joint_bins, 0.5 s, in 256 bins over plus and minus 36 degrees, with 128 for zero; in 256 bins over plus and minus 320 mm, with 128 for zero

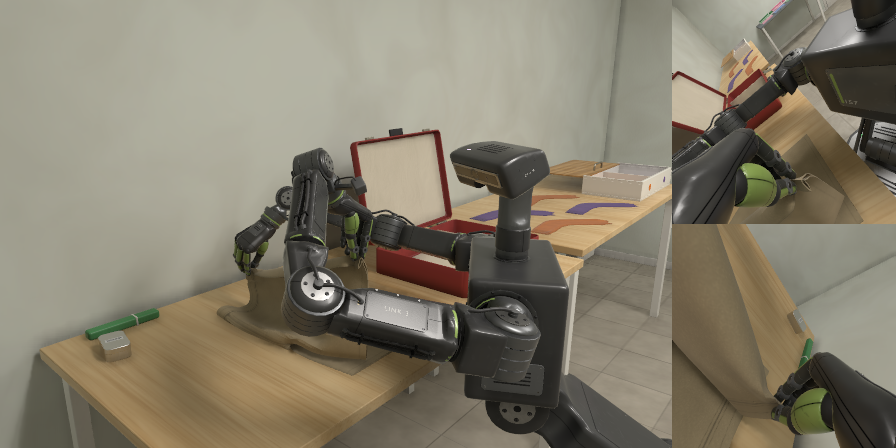R joints 89 31 -61 53 84 -72 -49, 686 -241 117, 29 -17 -94, 49 87 0, 0, tips 15 38 126, 21 53 126, 4 52 128, -12 47 121, -28 49 110. L joints 104 18 -59 89 128 -95 -32, 334 -12 260, -1 1 -100, 50 87 1, 0, tips 15 -40 126, 22 -53 127, 2 -50 126, -13 -47 121, -28 -49 109. Torso joints 222. Base. Camera 98 1064 628, 24 -93 -26, -97 -25 -2

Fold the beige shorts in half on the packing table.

129 125 128 125 127 128 128 0 128 128 128 128 128 128 128 128 128 128 128 128 128 128 128 117 143 130 133 126 121 116 1 128 128 128 128 128 128 128 128 128 128 128 128 128 128 128 128 128 128 128
